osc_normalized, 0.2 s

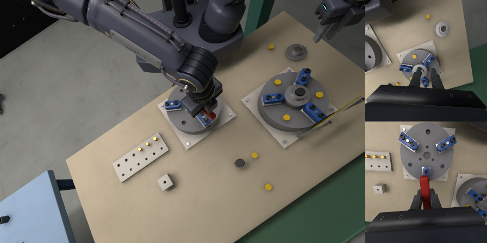R 435 22 242, -1 0 -100, -54 84 0, 20. L 303 399 292, 0 -1 -100, 0 100 -1, 24. Base. Camera 638 22 763, -31 -14 -94, 13 97 -19

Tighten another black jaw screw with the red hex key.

[-0.032, -0.017, 0.035, -0.005, 0.001, 0.547, 1.00, 0.000, 0.000, 0.000, 0.000, 0.000, 0.000, 0.56, 0.000, 0.000, 0.000]
